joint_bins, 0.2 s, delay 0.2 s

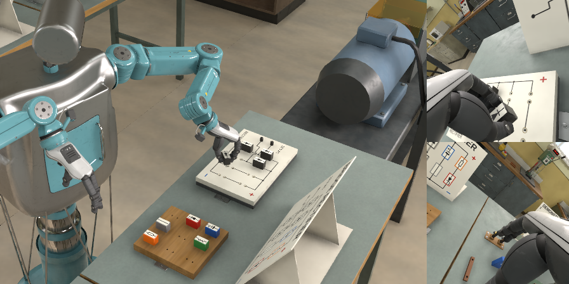R joints 122 53 -82 135 -96 94 -99, 402 -181 304, 0 0 -100, 100 0 0, 96, tips 15 -12 123, 21 106 124, 4 106 125. L joints 72 70 -72 134 46 -107 113, 414 359 114, 1 0 -100, -56 -83 0, 16, tips 16 -31 124, 21 -62 126, 4 -62 125. Torso joints 305. Base. Camera 1324 -829 1297, -50 62 -60, 75 66 5

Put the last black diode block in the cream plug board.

128 128 128 128 128 128 128 255 128 128 128 128 128 128 128 128 128 133 135 122 109 142 121 158 3 127 127 127 128 128 128 128 128 128 128 128 128 128
